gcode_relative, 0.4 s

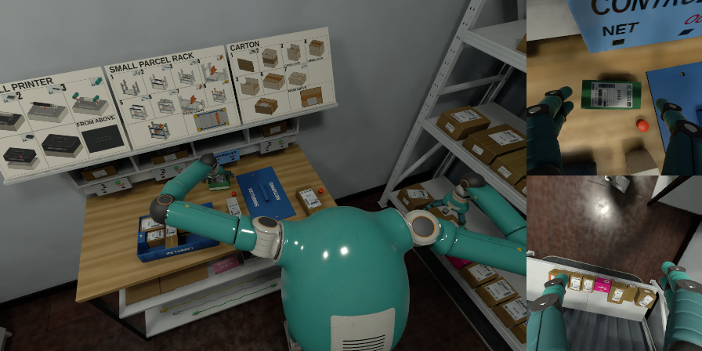R 199 -520 71, 0 0 -100, 87 50 0, 126, tips 0 -75 146, 12 74 147, -12 74 147. L 553 413 84, 45 -3 -89, -2 -100 3, 118, tips 0 68 146, 12 -66 147, -12 -67 147. Base. Camera -365 265 1084, 67 -5 -74, -11 -99 -3

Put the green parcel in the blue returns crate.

T2 G91 G1 X7.0 Y-0.6 Z-19.0 A0.0 B0.0 C0.0 S117.3
